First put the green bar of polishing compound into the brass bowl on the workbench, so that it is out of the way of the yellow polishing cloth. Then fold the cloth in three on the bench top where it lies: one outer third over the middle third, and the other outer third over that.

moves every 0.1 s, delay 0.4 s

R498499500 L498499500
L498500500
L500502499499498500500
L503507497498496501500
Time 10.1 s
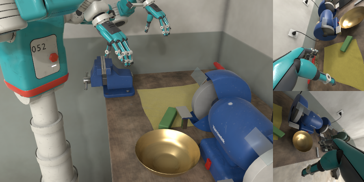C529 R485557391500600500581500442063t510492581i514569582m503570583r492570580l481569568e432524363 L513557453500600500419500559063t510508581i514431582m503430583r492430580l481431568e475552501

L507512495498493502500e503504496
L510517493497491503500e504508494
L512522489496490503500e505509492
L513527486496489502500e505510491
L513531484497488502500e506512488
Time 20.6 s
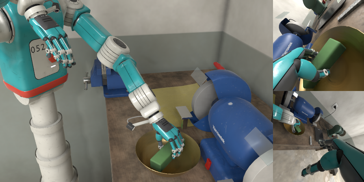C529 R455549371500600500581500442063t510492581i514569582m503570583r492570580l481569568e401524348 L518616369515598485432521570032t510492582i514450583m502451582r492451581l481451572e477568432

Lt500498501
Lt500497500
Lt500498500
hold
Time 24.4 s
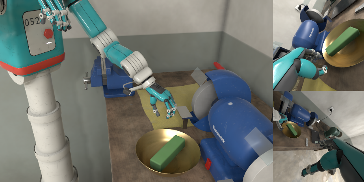C529 R455531371500600500581500442063t510492581i514569582m503570583r492570580l481569568e405514347 L514600396513599491413515547020t510480581i514453582m502448582r492449581l482448572e467568457

L493506551501483503500
L493505551501483503500
L493506550501483503500
L493506550501483503500
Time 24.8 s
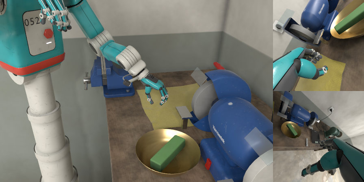C529 R456531371500600500581500442063t510492581i514569582m503570583r492570580l481569568e405514347 L512603417510599494404511525024t510485582i514452582m502451582r492450581l482449572e461571472

L493506551501483503500
L492505551501484503500
L493505551501484503500
L493506550501483503500
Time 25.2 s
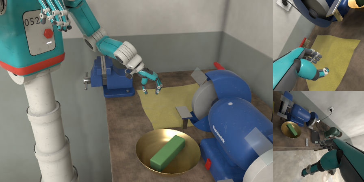C529 R456531371500600500581500442063t510492581i514569582m503570583r492570580l481569568e405514347 L509605438507600497400507500026t510487582i514451582m502451582r492450581l482449572e454569483

L493506549501483503500
L494504540501487502500
L495503529501490501500
L497502516
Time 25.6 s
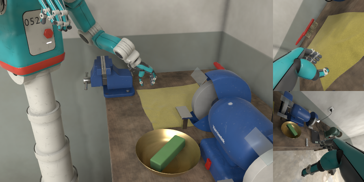C529 R456531372500600500581500442063t510492581i514569582m503570583r492570580l481569568e405514347 L506608459502600499403502477026t510487582i514451582m502451582r492450581l482449572e447566493

hold
L499499501500500500500
hold
hold
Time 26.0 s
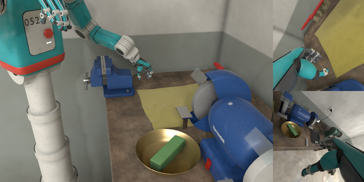C529 R456531372500600500581500442063t510492581i514569582m503570583r492570580l481569568e405514347 L504610474500600500408500460026t510487582i514451582m502451582r492450581l482449572e443563497

L498504500
L498509500
L498516500500499500500e503504496
L498520500e503505494
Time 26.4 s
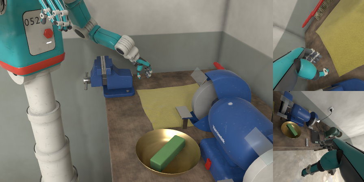C529 R456531372500600500581500442063t510492581i514569582m503570583r492570580l481569568e405514347 L504610475500600500408500460026t510487582i514451582m502451582r492450581l482449572e443563497

L498522501
L497521501
L497517500500499500500
L498512501
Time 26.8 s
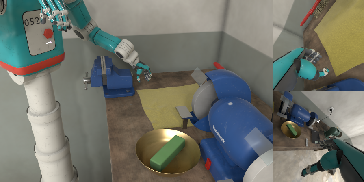C529 R456531371500600500581500442063t510492581i514569582m503570583r492570580l481569568e405514347 L504616475500600500409500459026t510487582i514451582m502451582r492450581l482449572e444565495

L499507500
hold
Li500500501
L499503501t500499500r500504500l500504500
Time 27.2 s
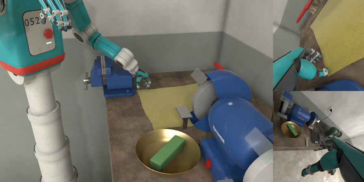C529 R456531371500600500581500442063t510492581i514569582m503570583r492570580l481569568e405514347 L504623475500600500409500458026t510487582i514452582m502451582r492450581l482449572e444567492

Lt501492499i500504500m500502500r500505500l500505500
L499503501t501484496i500508498m500504499l500505500
L500502502t502479494i500511498m500506499r500503500
L501501502t502483494i500511497m500506498r500503500l500503500
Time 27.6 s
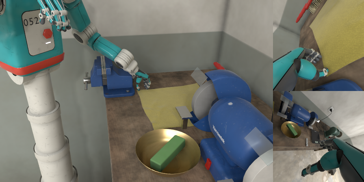C529 R455531371500600500581500442063t510492581i514569582m503570583r492570580l481569568e405514347 L503623475500600500409500458026t510487582i514451583m502451582r492451581l482450572e444567492

L501501502i500508498m500505499r500504500l500503500
L501501502t501494498i500506499m500505500r500505500l500505500
L501501502i500506499m500503500
L502501502t501493497i500507498m500503499l500503500
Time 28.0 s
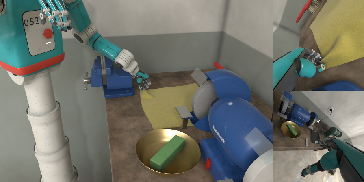C529 R456531371500600500581500442063t510492581i514569582m503570583r492570580l481569568e405514347 L504624475500600500409500458002t511469577i514460581m502456581r492456581l482455572e444567492

L503501502t501491496i500508498m500503499r500503500l500503500
L503502503
L502502503
Lt501490495i499508497m500501500l500501500
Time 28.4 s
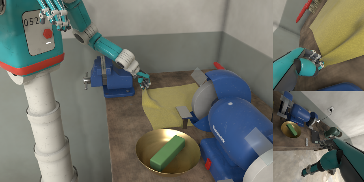C529 R455531371500600500581500442063t510492581i514569582m503570583r492570580l481569568e405514347 L505624476500600500409500458000t511470578i514461581m502461581r492461581l482460572e445567492

Lt501489495m500501500r500501500l500501500
hold
L500502502m500501500l500501500
Lt501489495i499509497r500501500
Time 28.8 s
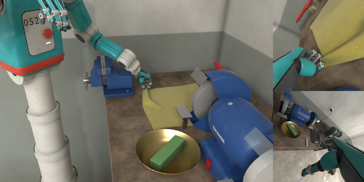C529 R455531371500600500581500442063t510492581i514569582m503570583r492570580l481569568e405514347 L506624476500600500409500458000t511470579i514461582m502464580r492464581l482462572e446567492

Ll500501500
Lm500501500
L500499501500500500500
L500495500502500501500
L500490498504500501500t501488494i499511496r500501500l500501500
L501482493507500502500m500501500
L502476488510499502500
L504474483514500502500r500501499l500501500
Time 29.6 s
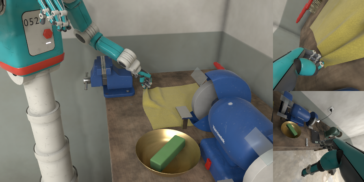C529 R456531371500600500581500442063t510492581i514569582m503570583r492570580l481569568e405514347 L506623476500600501409500458000t511469579i514460582m502465580r492465581l482464572e446567492

L506477479517500503500i500512496m501502500
L507482476518500504500t502488494r500501500
L507488474519501504500
L508493473518502504500i500513495m500502499r500501500l500501500
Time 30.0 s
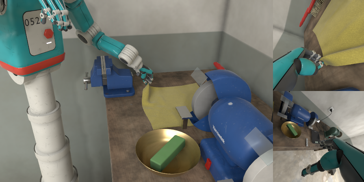C529 R456531372500600500581500442063t510492581i514569582m503570583r492570580l481569568e405514347 L507614472497599515409503458000t510468579i513460583m502465581r492466581l482464572e449568489

L509498472518504504500t502488494
L508503471516505506500
L507506471515507507500
L504510471513509508500r500501500
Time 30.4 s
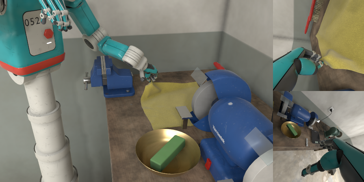C529 R456531371500600500581500442063t510492581i514569582m503570583r492570580l481569568e405514347 L511609462492591541408509461000t510468579i513460583m503466581r492467580l482465572e458570477

L502513473510511509500
L498513479505512511500
L494512485500513512500
L491511489496514511500
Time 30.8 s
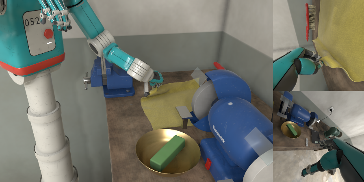C529 R456531371500600500581500442063t510492581i514569582m503570583r492570580l481569568e405514347 L514611450488579561404507472000t510467579i513460583m503466581r492467580l482466572e465570461

L491510492494513510500
L493508496494511508500
L495506498494508506500
L496503499
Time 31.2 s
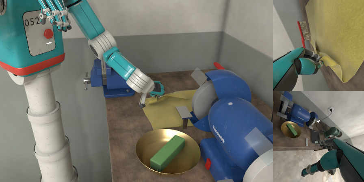C529 R456531371500600500581500442063t510492581i514569582m503570583r492570580l481569568e405514347 L513617442488575565401492491000t510467579i513460583m503466581r492468580l482466572e465569456

hold
hold
hold
hold
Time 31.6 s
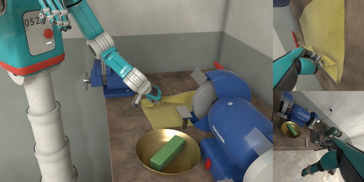C529 R456531371500600500581500442063t510492581i514569582m503570583r492570580l481569568e405514347 L511620441489579561401484503000t510467579i513460583m503466581r492468580l482466572e464570459

hold
L500500500
L500501500
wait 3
Lt502490495i501513495r500499500l499500500
